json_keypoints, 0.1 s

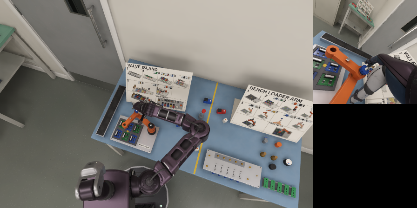R 476 -103 991, 0 0 -100, 72 69 0, 81, tips 13 -11 103, 20 89 104, 4 87 106, -8 33 56, -18 32 50. Base. Camera 35 -216 2076, 41 1 -91, -6 -100 -3
{"arm": {"points": [475.8, -103.4, 1110.6, 439.3, -137.9, 990.5, 512.0, -68.4, 990.6], "thumb": [12.8, -11.0, 102.9], "index": [19.9, 89.4, 104.2], "middle": [3.8, 87.4, 105.6], "ring": [-8.5, 33.4, 55.6], "little": [-18.0, 32.3, 50.2]}, "base": [0.0, 0.0, 0.000]}

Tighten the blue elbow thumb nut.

{"arm": {"points": [481.5, -87.9, 1110.1, 445.0, -122.5, 990.1, 517.9, -53.1, 990.1], "thumb": [12.7, -10.9, 102.7], "index": [19.8, 89.3, 104.4], "middle": [5.5, 88.9, 105.3], "little": [-17.8, 32.3, 50.3]}}
